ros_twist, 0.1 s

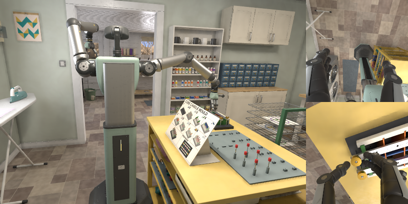R 83 -859 950, -2 1 -100, -96 26 2, 33, tips 0 -26 145, 23 24 147, 0 25 147, -23 103 129. L 507 224 1360, 0 0 -100, 0 -100 0, 126, tips 0 76 145, 23 -74 147, 0 -74 147, -23 -74 147. Base. Camera -1354 72 1432, 94 -24 -26, -24 -97 3

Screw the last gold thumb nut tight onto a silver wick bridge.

right_twist: {linear: {x: 0.000, y: 0.000, z: 0.000}, angular: {x: 0.00, y: 0.00, z: 0.00}}
right_gripper: {position: 0.033}
right_thumb: {thumb_x: 0.000, thumb_y: 0.012, thumb_z: 0.007}
right_index: {index_x: 0.000, index_y: -0.011, index_z: 0.000}
right_middle: {middle_x: 0.000, middle_y: -0.010, middle_z: 0.000}
right_ring: {ring_x: 0.000, ring_y: 0.000, ring_z: 0.000}
left_twist: {linear: {x: -0.003, y: 0.001, z: 0.001}, angular: {x: 0.00, y: 0.00, z: 0.00}}
left_gripper: {position: 0.126}
left_thumb: {thumb_x: 0.000, thumb_y: 0.000, thumb_z: 0.000}
left_index: {index_x: 0.000, index_y: 0.000, index_z: 0.000}
left_middle: {middle_x: 0.000, middle_y: 0.000, middle_z: 0.000}
left_ring: {ring_x: 0.000, ring_y: 0.000, ring_z: 0.000}
cmd_vel: {linear: {x: 0.000, y: 0.000}, angular: {z: 0.00}}
